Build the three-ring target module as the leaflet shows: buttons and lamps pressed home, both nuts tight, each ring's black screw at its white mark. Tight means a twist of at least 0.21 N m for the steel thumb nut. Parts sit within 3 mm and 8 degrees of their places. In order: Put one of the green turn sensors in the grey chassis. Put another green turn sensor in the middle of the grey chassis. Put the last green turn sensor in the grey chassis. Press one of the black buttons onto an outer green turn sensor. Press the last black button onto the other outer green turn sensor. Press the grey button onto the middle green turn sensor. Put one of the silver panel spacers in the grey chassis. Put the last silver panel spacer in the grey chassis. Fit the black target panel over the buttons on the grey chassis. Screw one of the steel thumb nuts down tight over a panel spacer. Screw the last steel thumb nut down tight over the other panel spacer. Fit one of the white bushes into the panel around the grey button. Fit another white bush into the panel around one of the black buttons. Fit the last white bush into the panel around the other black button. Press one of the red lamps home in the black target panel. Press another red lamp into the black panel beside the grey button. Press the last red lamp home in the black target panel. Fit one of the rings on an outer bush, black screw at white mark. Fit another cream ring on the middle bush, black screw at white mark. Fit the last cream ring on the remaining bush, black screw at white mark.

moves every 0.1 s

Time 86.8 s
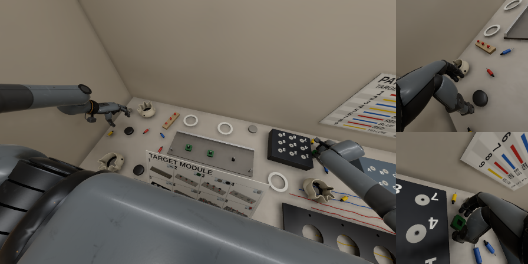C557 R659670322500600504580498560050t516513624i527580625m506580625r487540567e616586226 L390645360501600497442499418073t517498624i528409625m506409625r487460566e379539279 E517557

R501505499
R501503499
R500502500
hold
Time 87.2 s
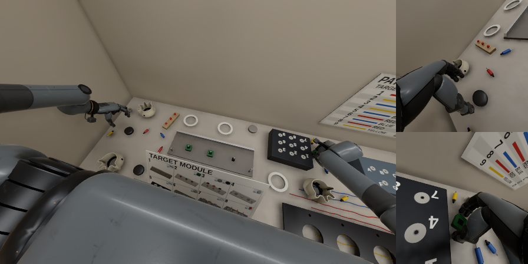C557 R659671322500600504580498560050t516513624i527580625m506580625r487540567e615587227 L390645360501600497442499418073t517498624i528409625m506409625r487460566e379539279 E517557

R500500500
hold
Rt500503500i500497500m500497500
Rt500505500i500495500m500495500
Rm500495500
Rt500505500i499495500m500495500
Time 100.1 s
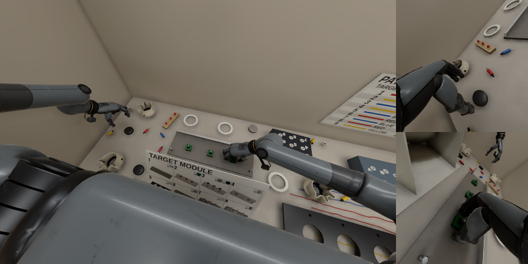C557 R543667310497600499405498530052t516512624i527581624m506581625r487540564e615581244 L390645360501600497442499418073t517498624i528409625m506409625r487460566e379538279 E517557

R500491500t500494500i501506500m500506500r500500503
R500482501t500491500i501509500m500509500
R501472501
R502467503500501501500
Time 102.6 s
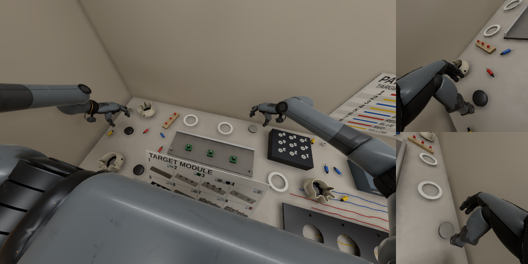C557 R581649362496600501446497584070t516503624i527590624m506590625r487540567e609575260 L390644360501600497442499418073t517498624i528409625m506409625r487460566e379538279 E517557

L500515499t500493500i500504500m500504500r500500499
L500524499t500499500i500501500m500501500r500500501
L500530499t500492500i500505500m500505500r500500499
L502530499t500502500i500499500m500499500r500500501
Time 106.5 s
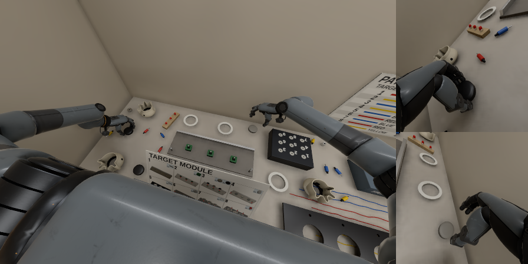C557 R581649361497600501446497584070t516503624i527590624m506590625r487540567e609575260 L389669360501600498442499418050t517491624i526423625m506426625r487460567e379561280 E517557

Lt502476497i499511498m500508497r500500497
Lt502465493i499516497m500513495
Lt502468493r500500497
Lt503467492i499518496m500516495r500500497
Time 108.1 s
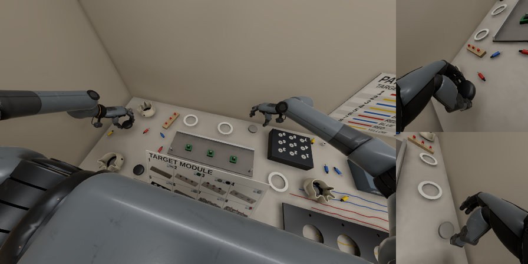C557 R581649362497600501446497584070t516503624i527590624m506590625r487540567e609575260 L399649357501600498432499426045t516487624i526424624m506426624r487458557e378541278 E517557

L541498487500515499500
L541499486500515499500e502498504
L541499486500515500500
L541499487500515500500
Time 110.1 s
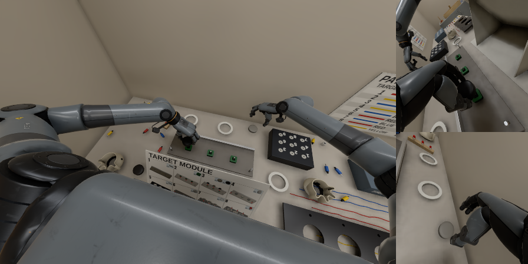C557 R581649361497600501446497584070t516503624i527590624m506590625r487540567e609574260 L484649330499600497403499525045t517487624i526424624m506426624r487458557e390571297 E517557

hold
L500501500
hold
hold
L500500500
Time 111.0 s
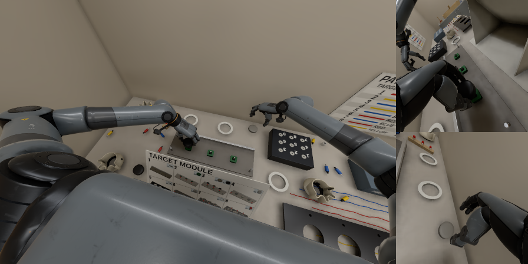C557 R581649361497600501446497584070t516503624i527590624m506590625r487540567e610574260 L484652330499600497403499526045t517487624i526424624m506426624r487458557e391573297 E517557

L500505500
L500505500
L500505500
L500505500
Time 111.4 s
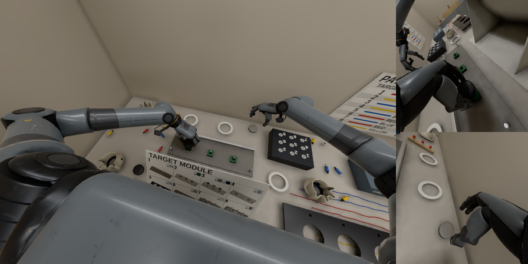C557 R581649361497600501446497584070t516503624i527590624m506590625r487540567e610574260 L484654330499600497403500526045t517487624i526424624m506426624r487458557e392574297 E517557

L500506499
L500506499
L500505500
L500505500
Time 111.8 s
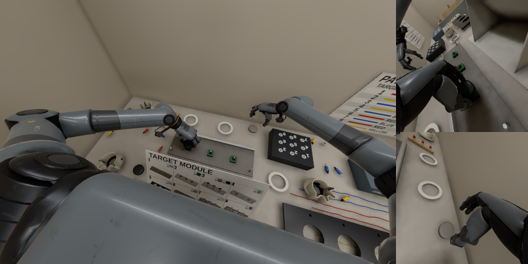C557 R581649361497600501446497584070t516503624i527590624m506590625r487540567e610574260 L484656330499600497403499526045t517487624i526424624m506426624r487458557e392575297 E517557

L500504500
L500503500
L500502500
L500502500
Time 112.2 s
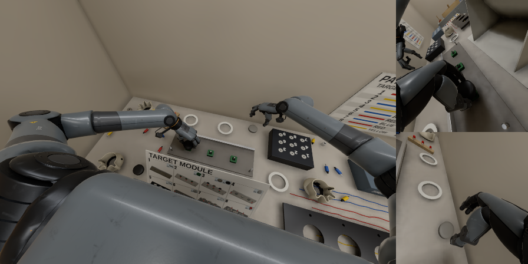C557 R581649361497600501446497584070t516503624i527590624m506590625r487540567e610574260 L484658330499600497403499526045t517487624i526424624m506426624r487458557e393576297 E517557

L500502500
L500502500
hold
L500501500
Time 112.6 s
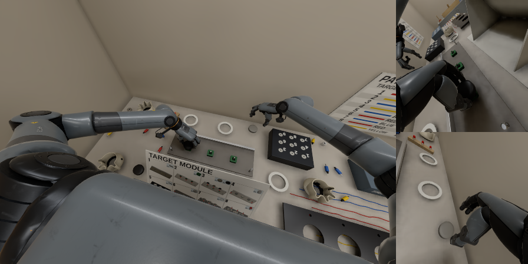C557 R581649362497600501446497584070t516503624i527590624m506590625r487540567e610574260 L484659330499600497403499526045t517487624i526424624m506427624r487458557e393577297 E517557

L500502500
L500502500
L500501500
L500501500
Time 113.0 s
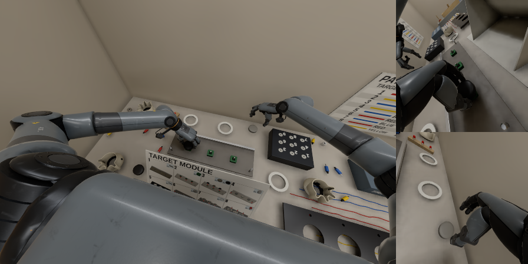C557 R581649362497600501446497584070t516503624i527590624m506590625r487540567e610574260 L484659330499600497403499526045t517487624i526424624m506427624r487458557e393577297 E517557

L500502500
hold
L500501500
L500501500
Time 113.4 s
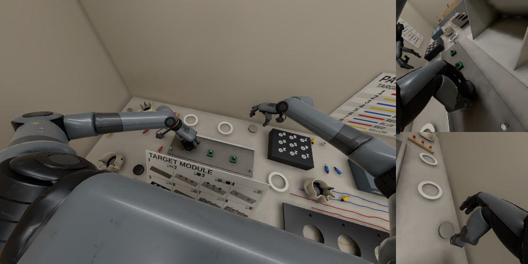C557 R581649362497600501446497584070t516503624i527590624m506590625r487540567e610574260 L484660330499600497403499526045t517487624i526424624m506427624r487458557e393578297 E517557

L500502500
L500500500
hold
hold
hold
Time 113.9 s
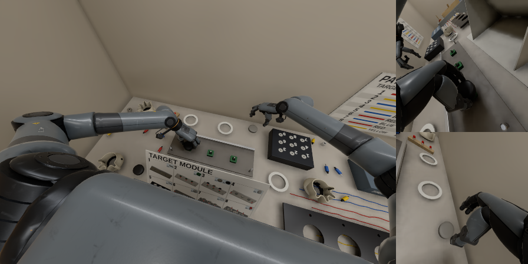C557 R581649362497600501446497584070t516503624i527590624m506590625r487540567e610574260 L484660330499600497403499526045t517487624i526424624m506427624r487458557e393578297 E517557

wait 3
L500501501t502467493r500499500
L500503501
L500505501
L500505501
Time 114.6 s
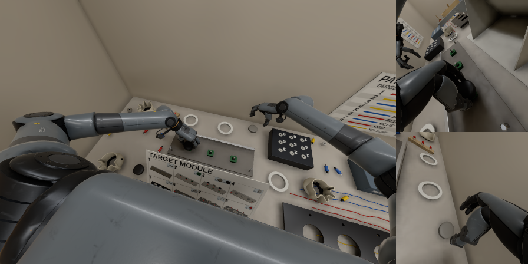C557 R581648362497600501446497584070t516503624i527590624m506590625r487540567e610575260 L484660331499600498403499526045t517487624i526424624m506427624r486457557e394578298 E517557

L500505501
L500506501
hold
L499506501
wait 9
L499505501
hold
L499504501
hold
hold
hold
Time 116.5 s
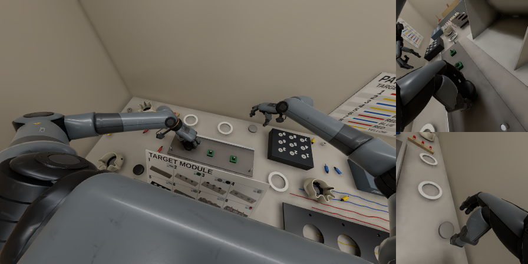C557 R581648362497600501446497584070t516503624i527590624m506590625r487540567e610574260 L484660330499600498403499526045t517487624i526425624m506427624r486457557e393578297 E517557

hold
hold
hold
L499503501
hold
L499503501
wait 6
L499502501
L499501501
L499500501
L500499501
L500498501
hold
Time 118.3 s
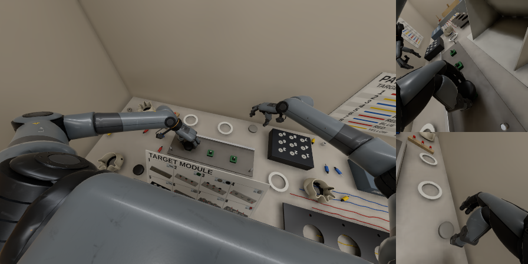C557 R581649361497600501446497584070t516503624i527590624m506590625r487540567e610574260 L484660330499600497403499526045t517487624i526424624m506427624r486457557e393578297 E517557

L500498501
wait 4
L500499501t501483498i499509499m500508498
L500500501t500501500i500501500m500501500
Li500499500m500499500
Lt500501500i500498500m500498500
Lt500501500i500498500m500498500
Lt500502500i500498500m500498500
Lt500506500i501492500m500491500r500501504
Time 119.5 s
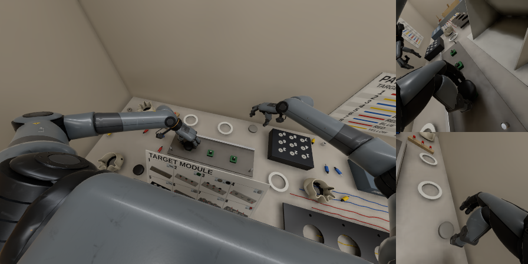C557 R581649361497600501446497584070t516503624i527590624m506590625r487540567e610574260 L484660330499600497403499526052t517490624i526421625m506424625r486457557e393578297 E517557

L500500499t500508500i501487500m500487500r500501505
Lt500506500i501490500r500501505
Lt500502500i500496500r500501505
L500499500r500501505
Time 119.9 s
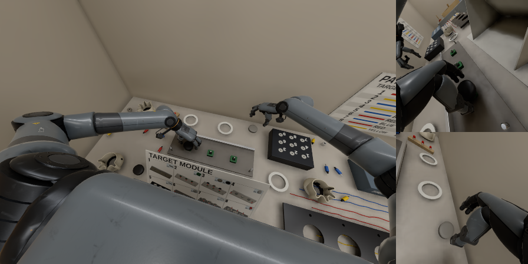C557 R581649362497600501446497584070t516503624i527590624m506590625r487540567e610574260 L484660330499600497403499526070t517497624i528410625m506412625r487458562e393578297 E517557

L500491500m500499500r500501504
L499482500
L492477499
L483477498
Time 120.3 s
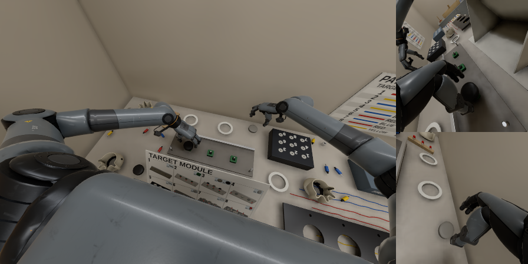C557 R581649361496600501446497584070t516503624i527590624m506590625r487540567e609574260 L483653330499600498403499526070t517497624i528410625m506410625r487460566e391573296 E517557

L474483496
L467491495
L461496496
L458499497
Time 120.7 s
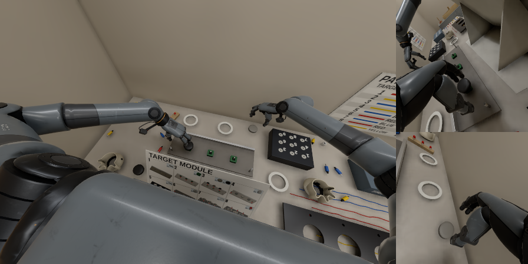C557 R581649362496600501446497584070t516503624i527590624m506590625r487540567e610574260 L471648329499600498403499526070t517497624i528410625m506410625r487460566e384562290 E517557

L457500497500501500500
L458501496
L459501493
L460501490
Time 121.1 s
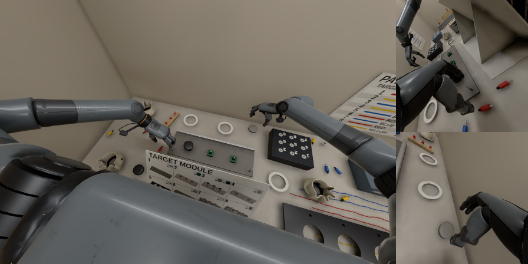C557 R581649361496600501446497584070t516503624i527590624m506590625r487540567e610574260 L453648327499600498404500527070t517497624i528410625m506410625r487460566e379551283 E517557

L463501485
L467502479499501501500
L470504473
L471504469500501500500
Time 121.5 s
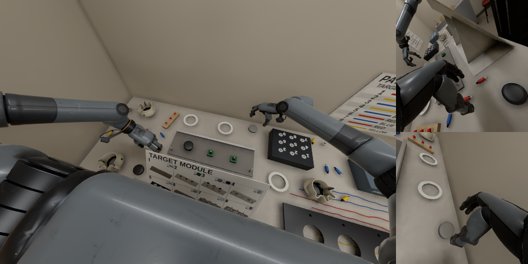C557 R581649361496600501446497584070t516503624i527590624m506590625r487540567e610574260 L437649319499600498404499527070t517497624i528410625m506410625r487460566e379539279 E517557

L472504468500502500500
L473506469
L476510472
L480514477499501500500
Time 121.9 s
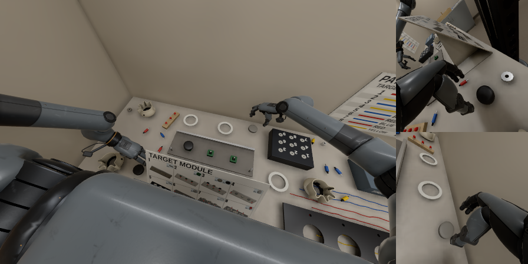C557 R581649362496600501446497584070t516503624i527590624m506590625r487540567e609574260 L423652304499600498404499529070t517497624i528410625m506410625r487460566e381530277 E517557

L486518484
L492519491
L496517495
L499514498
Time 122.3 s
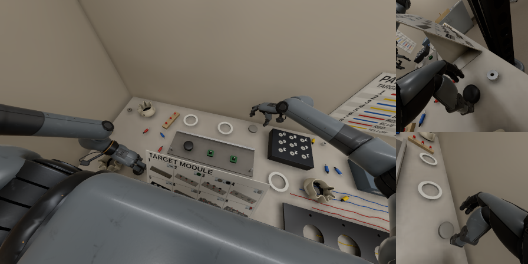C557 R581649361497600501446497584070t516503624i527590624m506590625r487540567e610574260 L419659299499600497405500530070t517497624i528410625m506410625r487460566e379535276 E517557

L501507500
hold
hold
L500500500
hold
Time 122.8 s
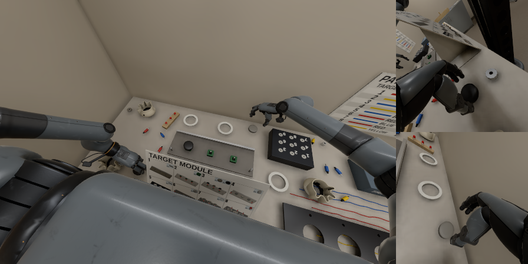C557 R581649361497600501446497584070t516503624i527590624m506590625r487540567e610574260 L419662299499600497405500530070t517497624i528410625m506410625r487460566e378537276 E517557

L500502500
L500503500
L500504500
L501506500
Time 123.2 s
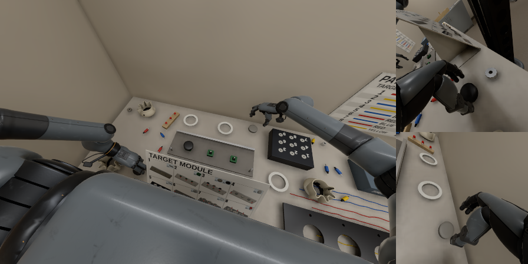C557 R581649361497600501446497584070t516503624i527590624m506590625r487540567e610574260 L419663299499600497405500530070t517497624i528410625m506410625r487460566e378539276 E517557

L501506501
L501506501
L501505500
L500505500
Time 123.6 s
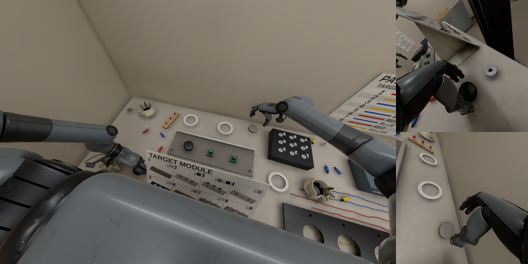C557 R581649361497600501446497584070t516503624i527590624m506590625r487540567e610574260 L420666300499600497405500530070t517497624i528410625m506410625r487460566e377542276 E517557

L500505500
L500505499
L500505500
L500504500
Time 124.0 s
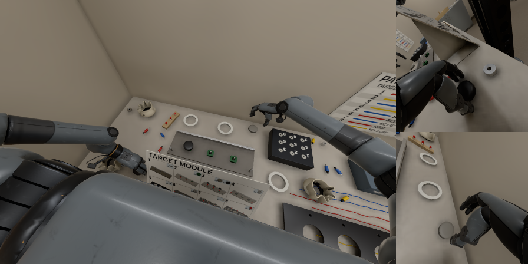C557 R581649362497600501446497584070t516503624i527590624m506590625r487540567e610574260 L420668300499600497404500530070t517497624i528410625m506410625r487460566e377544276 E517557

L500503500
L500502499
L501501499
hold
hold
